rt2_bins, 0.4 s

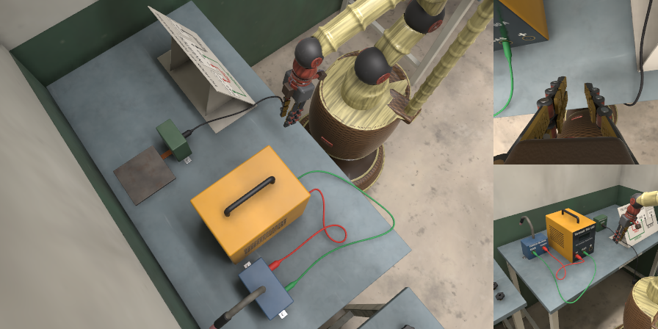R 377 -100 972, 26 1 -97, -31 -95 -9, 29. Base. Camera 883 223 2136, -23 -25 -94, -66 75 -4

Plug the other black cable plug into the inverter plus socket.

0 86 68 109 125 143 123 198 128 128 128
